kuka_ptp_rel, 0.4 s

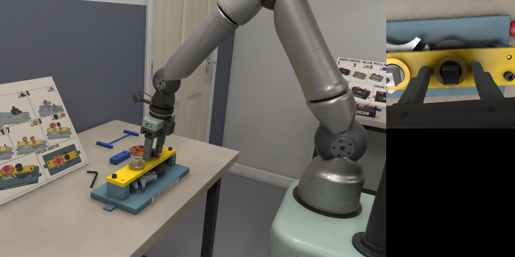R joints -8 26 -5 115 3 31 1, 531 32 949, 15 0 -99, 1 -100 0, 58. Torso joints 544. Camera 52 833 1360, 38 -86 -33, -90 -43 8

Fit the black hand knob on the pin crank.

PTP_REL {A1 0.34, A2 -1.55, A3 0.14, A4 -2.90, A5 0.11, A6 7.34, A7 -0.21}
